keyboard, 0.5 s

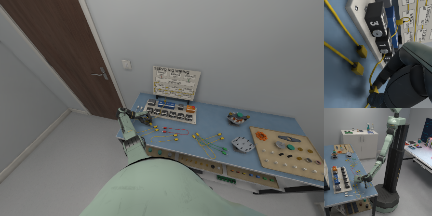R -108 819 518, 59 71 -38, 60 -8 80, 1, tips 19 42 148, 21 71 150, 8 53 77, -14 51 69. Base. Head -8 50. Camera 854, 0 76 65, 100 0 0

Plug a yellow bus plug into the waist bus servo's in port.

> d14 r43 w43 i38 e25 j14 x1 ring 0 0 -1
